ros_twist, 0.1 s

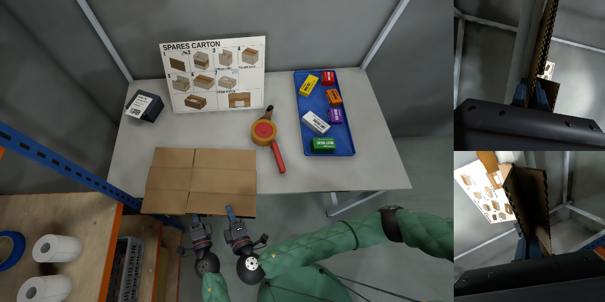R 572 107 31, 94 -19 -29, -25 21 -95, 3. L 658 215 2, 97 -25 0, 0 -1 100, 14. Base. Camera 414 157 845, 40 -19 -90, -52 -85 -6

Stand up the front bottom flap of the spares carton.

right_twist: {linear: {x: 0.000, y: 0.000, z: 0.000}, angular: {x: 0.00, y: 0.00, z: 0.00}}
right_gripper: {position: 0.001}
left_twist: {linear: {x: 0.000, y: 0.000, z: 0.004}, angular: {x: 0.03, y: 0.03, z: 0.00}}
left_gripper: {position: 0.000}
cmd_vel: {linear: {x: 0.000, y: 0.000}, angular: {z: 0.00}}
